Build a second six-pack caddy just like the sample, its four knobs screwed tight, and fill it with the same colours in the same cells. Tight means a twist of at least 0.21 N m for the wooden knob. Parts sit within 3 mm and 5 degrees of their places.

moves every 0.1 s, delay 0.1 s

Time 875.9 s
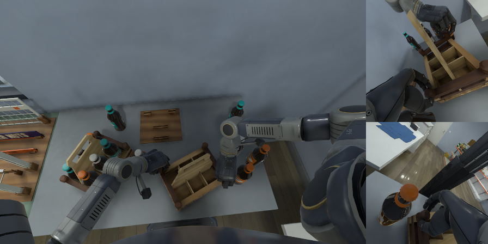C560 R542685293499600500491500400027t515526624i524569625m507566626r490540566l479539559e598589298 L476685301500600500420500439020t515472624i524438626m506438625r490457556l478458551e420622219 E494560

Rt500504500i500496500m500494500
Rt500499500i500496500m500499500
Ri500496500
Ri500496500
Rt500503499i500501500m500498499
R500500499500501500500t500509498i500498499m499495498r500500499
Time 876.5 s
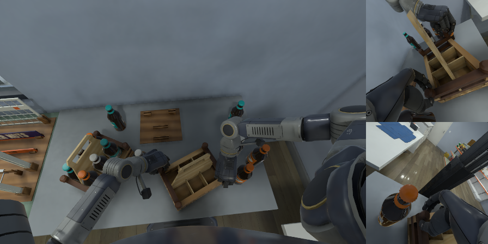C560 R543685293499600500491500400024t515525625i524563626m507564626r490540566l479539559e598589298 L476685301501600500420500439020t515472624i524438626m506438625r490457556l478458551e420622219 E494560

R500500500500506500500t501514497i499495498m499492497r500500497l500500497
R499499499500512500500t501510498i499495499m500494498l501500497
R500499499500515500500t501511498i499495499m500494498r500500497
R500499499500515500500t502511497i499494498r500500497l501501498
R500499499500515500500m500493497l500500498
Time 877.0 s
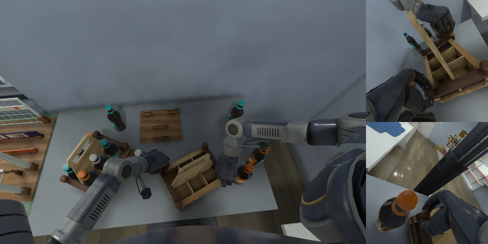C560 R543685293499600499470499404020t514528624i524563625m506563626r490540562l479540556e602590292 L476685301500600500420500439020t515472624i524438626m506438625r490457556l478458551e420622219 E494560

R500500499500515500500r500500497l500500498
R500500499500515500500r500500497l500500498e509499488
R500499499500515500500
R500499499500515500500i499495499r500501498l500501498
R500499498501515500500t503513497i499494499
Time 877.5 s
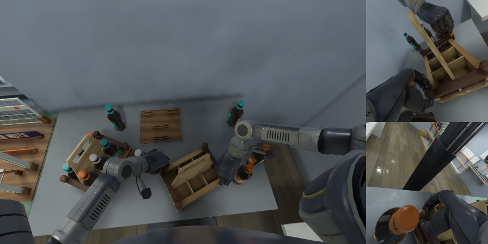C560 R543685293499600499447499415020t514528624i524563625m507562625r490540559l479540553e606591286 L476685301501600500420500439020t515472624i524438626m506438625r490457556l478458551e420622219 E494560

R500499498501515500500t503515496i499493498m499492497r500501498
R500499499500515500500t503517496i499492498m499491497r499501499l500501499
R500499499500515500500
R499499498500515500500m500491496r499501499
R499500498500515500500i498492497r500502499
